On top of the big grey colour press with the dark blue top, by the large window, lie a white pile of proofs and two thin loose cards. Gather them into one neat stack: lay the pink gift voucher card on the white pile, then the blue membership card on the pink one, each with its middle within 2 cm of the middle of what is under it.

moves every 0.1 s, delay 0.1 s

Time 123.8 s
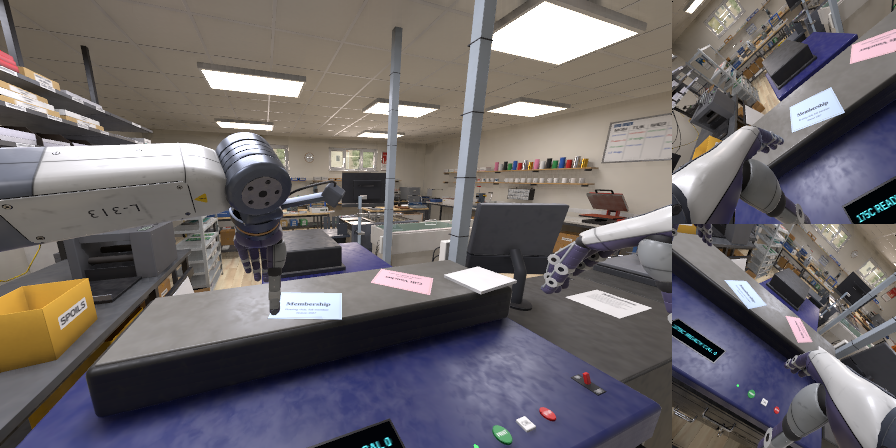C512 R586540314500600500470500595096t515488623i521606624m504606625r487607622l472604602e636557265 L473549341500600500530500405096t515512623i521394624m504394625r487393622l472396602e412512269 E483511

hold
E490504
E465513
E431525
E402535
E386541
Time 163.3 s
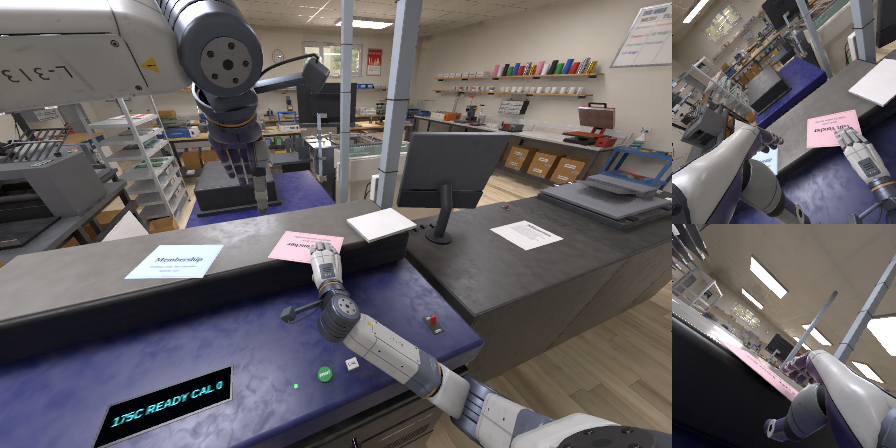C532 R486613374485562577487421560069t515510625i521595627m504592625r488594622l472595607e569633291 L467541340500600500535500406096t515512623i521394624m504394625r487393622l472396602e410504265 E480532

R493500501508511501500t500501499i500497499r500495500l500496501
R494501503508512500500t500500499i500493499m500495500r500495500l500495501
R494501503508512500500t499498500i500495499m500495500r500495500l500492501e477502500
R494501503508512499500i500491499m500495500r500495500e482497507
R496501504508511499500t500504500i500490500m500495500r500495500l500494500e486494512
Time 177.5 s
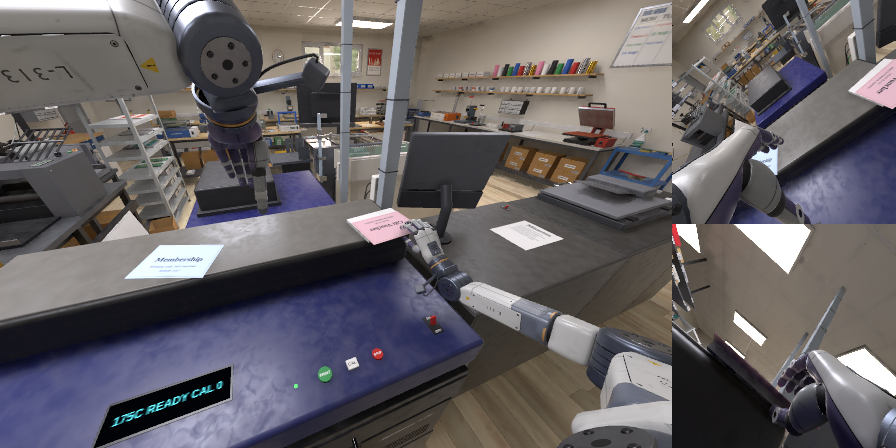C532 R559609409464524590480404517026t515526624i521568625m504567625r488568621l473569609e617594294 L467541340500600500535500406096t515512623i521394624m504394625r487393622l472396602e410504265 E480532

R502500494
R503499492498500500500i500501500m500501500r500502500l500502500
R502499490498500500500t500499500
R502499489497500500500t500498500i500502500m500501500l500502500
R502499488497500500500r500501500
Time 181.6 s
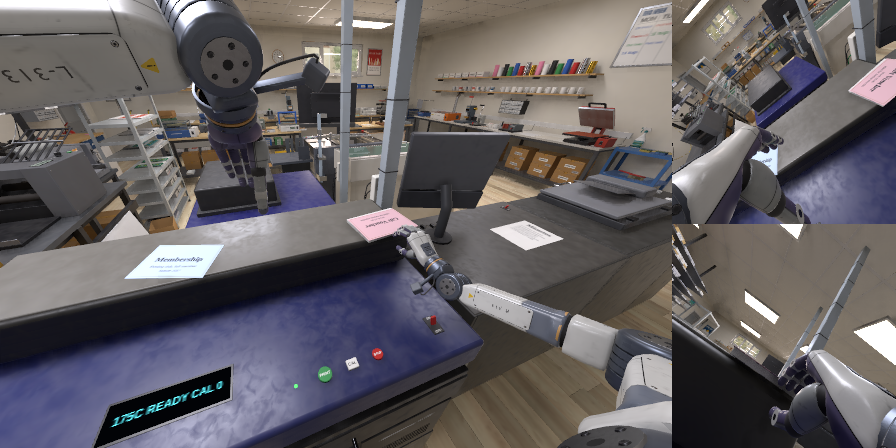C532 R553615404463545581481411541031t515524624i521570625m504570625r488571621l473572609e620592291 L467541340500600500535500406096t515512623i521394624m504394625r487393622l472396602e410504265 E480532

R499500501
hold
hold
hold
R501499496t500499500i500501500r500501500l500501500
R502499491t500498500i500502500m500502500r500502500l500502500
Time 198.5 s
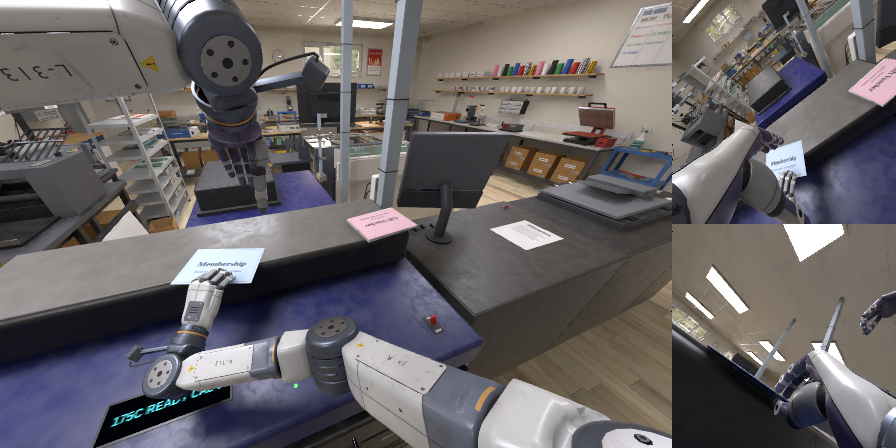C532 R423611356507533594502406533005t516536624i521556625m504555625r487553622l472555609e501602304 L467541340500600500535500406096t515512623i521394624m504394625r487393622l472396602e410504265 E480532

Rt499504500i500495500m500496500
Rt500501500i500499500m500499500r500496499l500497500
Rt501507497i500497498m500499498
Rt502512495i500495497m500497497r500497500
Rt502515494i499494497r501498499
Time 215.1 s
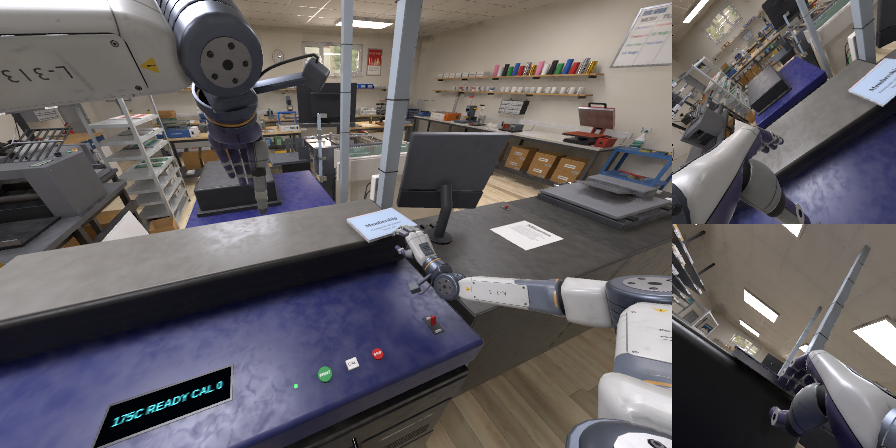C532 R552615405464546581482411542031t515524624i521570625m504570625r487571621l472572609e619572302 L467541340500600500535500406096t515512623i521394624m504394625r487393622l472396602e410504265 E480532

R502501496t500497500i500503500m500503500r500503500l501503500
R504501492
R505500489t500495500i500504500m500504500r500504500l500505500
R505499487r500503500
R506498486t500494500i500505500m500505500r500505500l500505500
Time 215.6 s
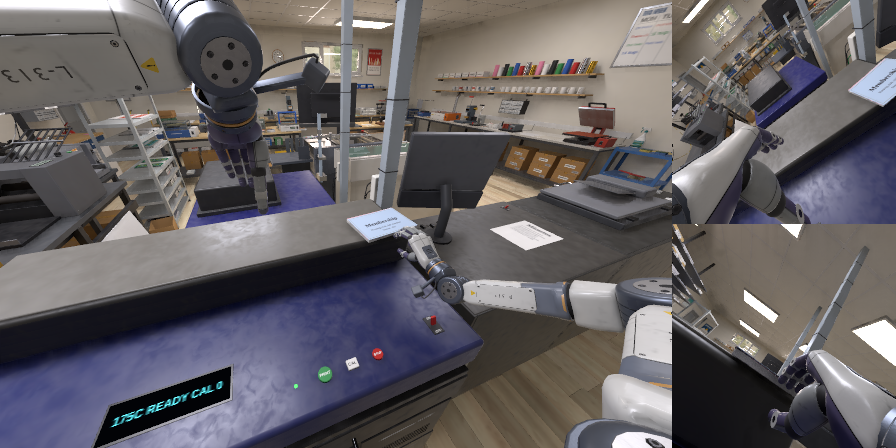C532 R554615401464546581482411542039t515520624i521574625m504574625r487574621l473576610e621571300 L467541340500600500535500406096t515512623i521394624m504394625r487393622l472396602e410504265 E480532

R505497486t500496500m500504500r500504500l500504500
R505496486499500500500t500495500i500505500m500505500r500505500l500505500
R505494487t500496500i500505500m500505500r500505500l500504500
R506492487498500500500t500495500i500505500m500505500r500505500l500505500
R505490486498500499500t500495500i500505500m500505500r500505500
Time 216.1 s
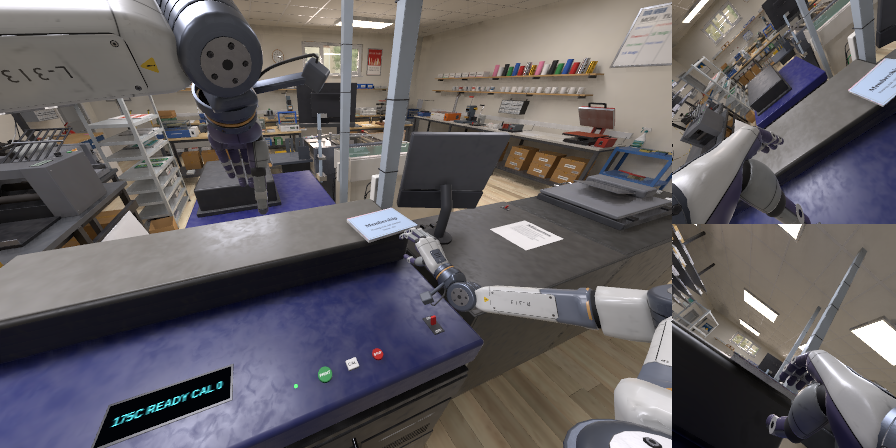C532 R557612393464547581482412543054t515513624i521581625m504582625r487582621l472584610e626568293 L467541340500600500535500406096t515512623i521394624m504394625r487393622l472396602e410504265 E480532

R505489486498500499500t500495500i500505500m500504500r500504500l500504500
R505488486497500499500t500494500i500505500m500505500r500505500l501502500
R505486487496501499500i500505500m500505500r500505500l500504499
R504483488496501498500t500494500i500505500m500506500r500506500l500505498
R503482489496501498500t500495500i500505500m500505500r500505500l500506498
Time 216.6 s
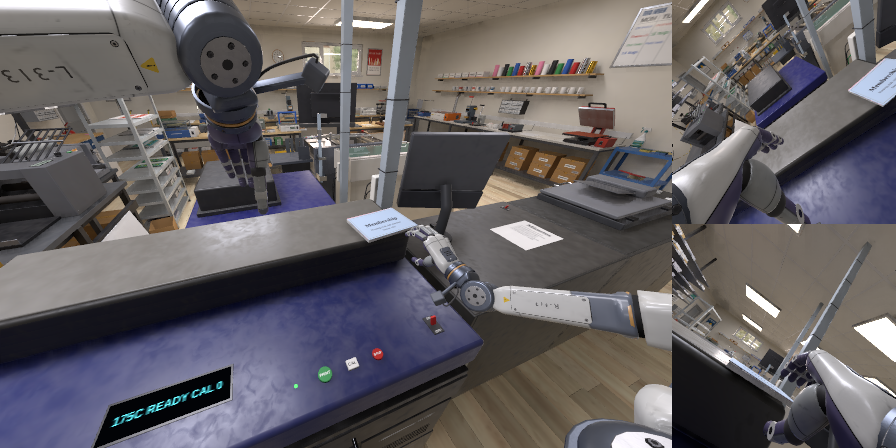C532 R560606387466552579480414548067t515506625i521588625m504588625r487589622l473589609e630563286 L467541340500600500535500406096t515512623i521394624m504394625r487393622l472396602e410504265 E480532

R503482490495501498500t500494500i500506500m500506500r500506500l500506498
R502482490494501498500t500495500i499505500m500505500r500505500l500504498
R502480491494501498500t500494500i499506500m500506500r500505500l500504498
R502479491494501497500t501495500i500505500m500505500r500505500l500504498e507495481
R502476492493501497500t501494500i500505500m500505500r500505500l499506497
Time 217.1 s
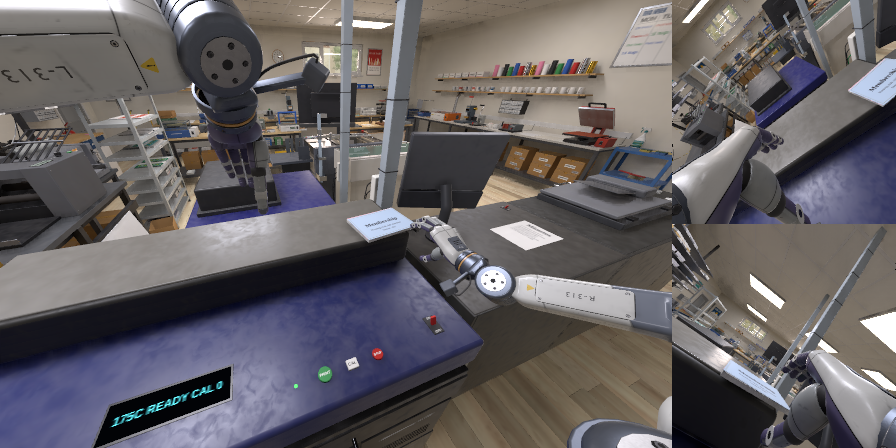C532 R561597381470560574478420556085t514497625i521597625m504597625r487597622l473595607e633558277 L467541340500600500535500406096t515512623i521394624m504394625r487393622l472396602e410504265 E480532

R501473493493502498500t500495499i500504500m500506500r500506500l499507497
R501474494493502497500t500496499i500503500r500505500l499506497
R500476495493501497500t500496499i500504499m500505500r500505500l499506497
R499479496493501498500
R499483498495501498500t500497499i500503499m500503500r500502500l500503498
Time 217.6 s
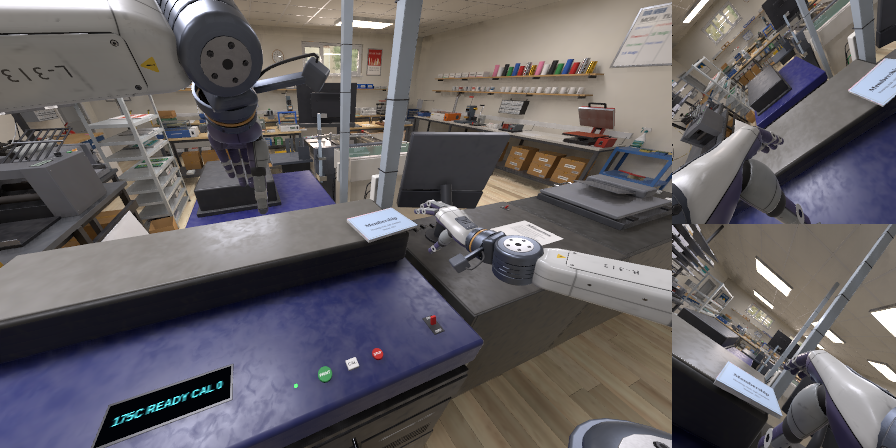C532 R562584378475571566476429566096t515489623i521603625m504604625r487605622l472602604e635553270 L467541340500600500535500406096t515512623i521394624m504394625r487393622l472396602e410504265 E480532

R498488499496500499500
R498493500498500499500
R499497500
R500499500
hold
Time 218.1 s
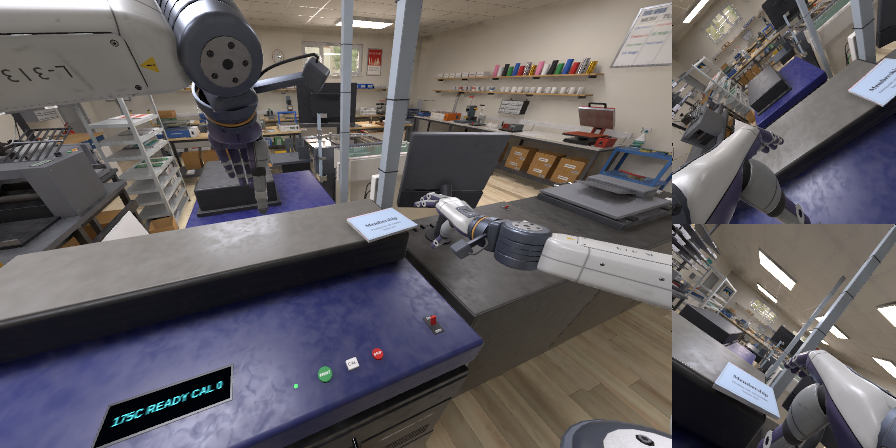C532 R561580377477574563475433570096t515487623i521606624m504606625r487606622l473601604e635550270 L467541340500600500535500406096t515512623i521394624m504394625r487393622l472396602e410504265 E480532

hold
hold
hold
hold
hold
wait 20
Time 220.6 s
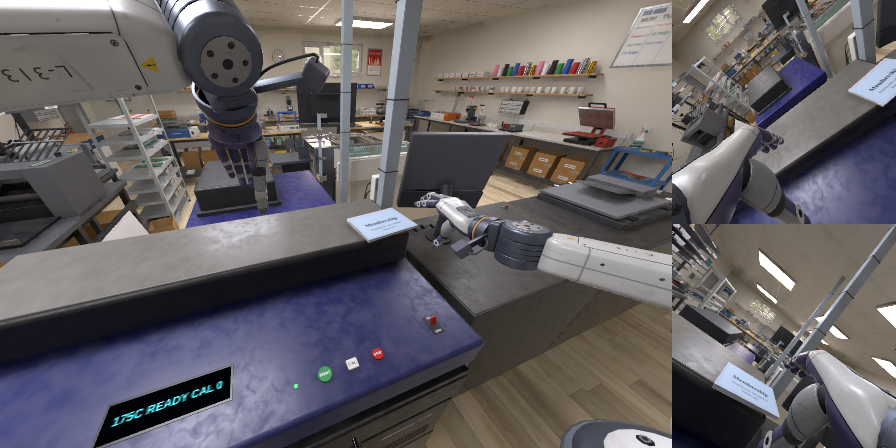C532 R561580377477574563475433570096t515488623i521606624m504606625r487606622l472602603e635550270 L467541340500600500535500406096t515512623i521394624m504394625r487393622l472396602e410504265 E480532

hold
hold
hold
hold
hold
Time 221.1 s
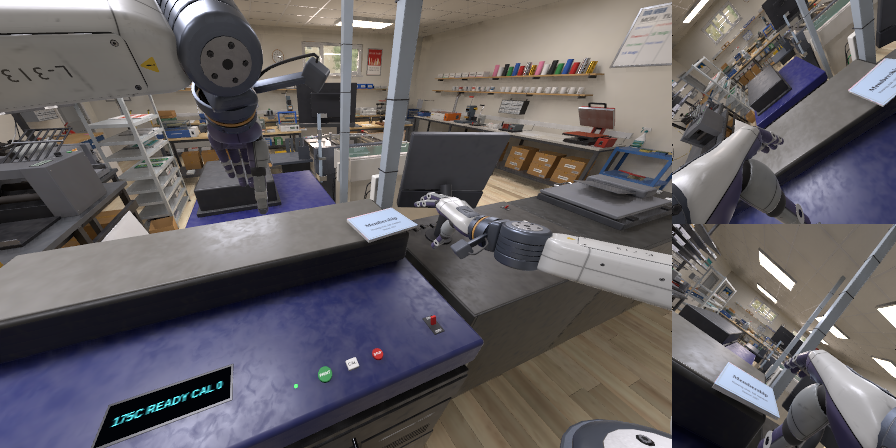C532 R561580377477574563475433570096t515488623i521606624m504606625r487606622l472603603e635550270 L467541340500600500535500406096t515512623i521394624m504394625r487393622l472396602e410504265 E480532

hold
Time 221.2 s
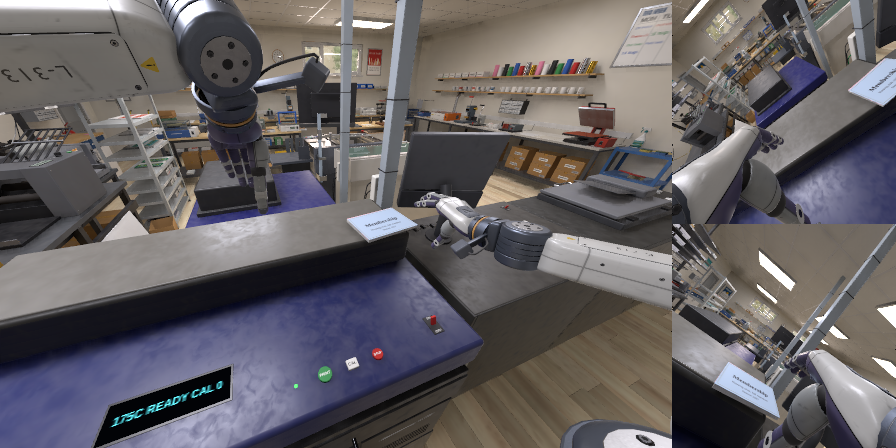C532 R561580377477574563475433570096t515488623i521606624m504606625r487606622l472603603e635550270 L467541340500600500535500406096t515512623i521394624m504394625r487393622l472396602e410504265 E480532

hold
hold
hold
hold
hold
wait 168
done
